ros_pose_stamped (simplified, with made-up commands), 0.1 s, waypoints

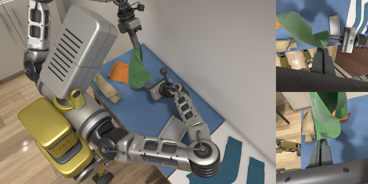R 378 -113 1025, 7 75 -66, 100 -10 0, 2. L 405 9 1182, 0 -51 -86, -24 -84 49, 2. Base. Camera -84 -361 1789, 45 28 -85, 67 -73 11
right_pose: {position: {x: 0.3781, y: -0.1125, z: 1.0248}, orientation: {x: -0.674, y: -0.611, z: -0.307, w: 0.279}}
right_gripper: {position: 0.0017}
left_pose: {position: {x: 0.4050, y: 0.0091, z: 1.1816}, orientation: {x: 0.957, y: -0.119, z: 0.034, w: 0.262}}
left_gripper: {position: 0.0018}
base: {forward: 0.0000, left: 0.0000, turn_left: 0.000}

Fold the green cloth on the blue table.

right_pose: {position: {x: 0.3809, y: -0.1246, z: 1.0304}, orientation: {x: -0.676, y: -0.625, z: -0.288, w: 0.264}}
right_gripper: {position: 0.0006}
left_pose: {position: {x: 0.4060, y: 0.0087, z: 1.1773}, orientation: {x: 0.954, y: -0.057, z: 0.018, w: 0.292}}
left_gripper: {position: 0.0030}
base: {forward: -0.0002, left: 0.0000, turn_left: 0.000}
